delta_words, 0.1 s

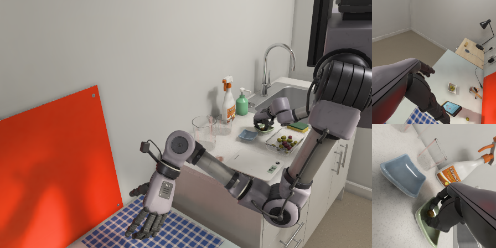R 347 826 1473, 17 93 32, -76 -8 64, 10, tips 14 28 124, 22 62 125, 5 44 66, -12 41 59, -28 39 53. L -183 584 626, -70 69 17, -8 -32 94, 96, tips 15 12 123, 26 -105 124, 5 -106 125, -16 -106 122, -40 -102 103. Base. Camera 851, -3 47 88, 100 7 0

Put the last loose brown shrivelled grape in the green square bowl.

R right 0 open 2t501500500i500503501m500500500r500500500l500500500 L right 0
